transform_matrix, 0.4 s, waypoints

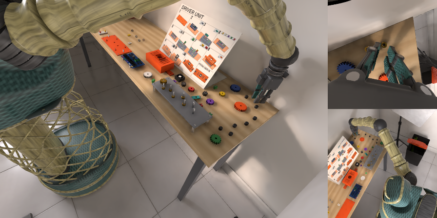R 870 -619 32, 6 -5 -100, -61 -79 0, 22. Base. Camera 128 -789 568, 42 50 -75, 81 -58 7
matrix: 0.791 -0.609 0.064 0.870 -0.606 -0.793 -0.054 -0.619 0.084 0.004 -0.996 0.032; gripper: 0.022
base: 0.000 0.000 0.000

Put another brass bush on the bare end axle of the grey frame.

matrix: 0.796 -0.602 0.064 0.870 -0.600 -0.799 -0.053 -0.618 0.083 0.004 -0.997 0.023
